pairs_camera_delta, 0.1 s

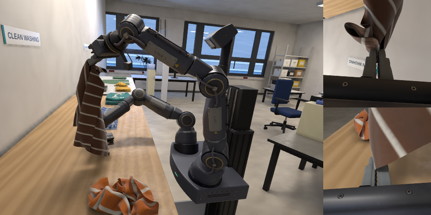R -261 215 852, 46 50 -73, -87 8 -49, 2. L -260 -173 679, -76 30 58, -51 29 -81, 3. Base. Camera 1318, 7 -96 -28

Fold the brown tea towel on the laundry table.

R: position x=+0 y=+0 z=+0 rotation rx=+0.0 ry=+0.0 rz=+0.1 grip=-2 | L: position x=+0 y=+0 z=+0 rotation rx=+0.0 ry=+0.0 rz=+0.0 grip=-3 | base forward=+0 left=+0 turn_left=+0.0
